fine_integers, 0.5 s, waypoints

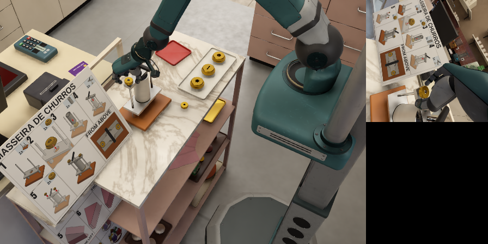R 592 130 214, 9 -22 -97, 85 52 -4, 26, tips 15 18 125, 15 76 125, 6 43 74. Base. Camera -27 812 1135, 32 -53 -78, -86 -51 0
59241,12952,21383,14338,25759,-2190,2605,1547,1841,12466,1548,7568,12534,604,4324,7396,0,0,0

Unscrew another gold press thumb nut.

59271,12749,21305,21956,23670,502,2619,1532,1856,12466,1571,7650,12548,605,4328,7411,10,0,0
